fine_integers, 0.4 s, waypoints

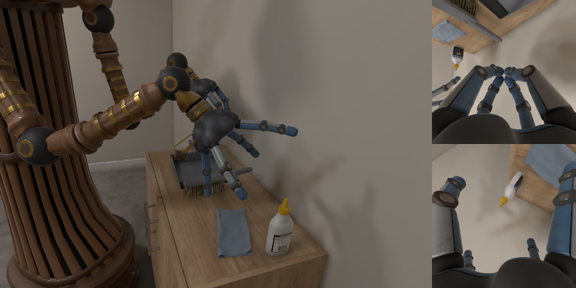R 915 -99 239, 71 12 -70, -17 99 0, 195, tips 0 -110 179, 138 0 164, 0 109 179, -145 0 157. L 697 237 249, 74 1 -67, -49 70 -53, 9, tips 0 14 179, 14 0 179, 0 -14 179, -14 0 179. Camera 1070 -666 552, -37 84 -39, 91 42 5
91502,-9875,23942,-1981,23380,810,19540,0,-11019,17881,13847,20,16417,8,10921,17893,-14537,-10,15746,69728,23737,24900,-9182,21504,-3919,865,0,1396,17885,1431,33,17880,-13,-1429,17910,-1408,31,17877

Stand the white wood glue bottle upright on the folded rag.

92952,-9625,22461,-1994,23390,822,16722,0,-9350,17915,14605,20,15735,8,9059,17928,-14495,-13,15808,69727,23765,24895,-9223,21501,-3871,844,0,1460,17946,1392,106,17899,-8,-1415,17907,-1400,38,17877
